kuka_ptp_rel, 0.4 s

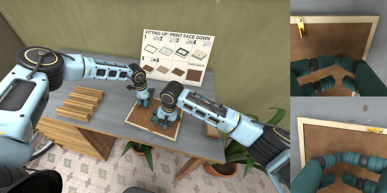R joints 63 14 -78 88 63 -93 -19, 443 2 890, 0 0 -100, 1 100 0, 0, tips 2 0 132, 19 13 105, -19 12 106, -19 -13 106. L joints 95 29 -120 81 -76 49 38, 554 110 890, 13 -23 -97, 98 -12 16, 0, tips 1 -1 132, 19 -13 106, -19 -13 106, -19 13 106. Torso joints 736. Base. Head 14 49. Camera 128 19 1433, 64 16 -75, 25 -97 0

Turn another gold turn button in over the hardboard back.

R: PTP_REL {A1 0.83, A2 -1.22, A3 0.80, A4 3.19, A5 0.76, A6 -2.90, A7 3.64}
R: GRIP(0.1)
R: SET_thumb({thumb_x -0.4, thumb_y 2.8, thumb_z -0.4})
L: PTP_REL {A1 0.11, A2 0.12, A3 -0.07, A4 0.29, A5 -0.12, A6 -0.07, A7 0.18}
